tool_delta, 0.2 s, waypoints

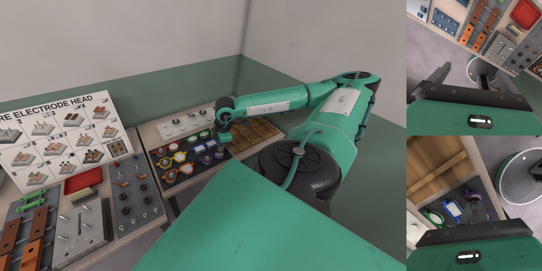R 78 522 437, 0 100 0, 20 0 -98, 14. L -485 287 7, 0 100 0, 65 0 76, 110. Base. Head -49 45. Camera 578, 0 71 70, 100 0 0

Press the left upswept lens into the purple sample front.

R499503505500500500486 L500500500500500500500 B500500500
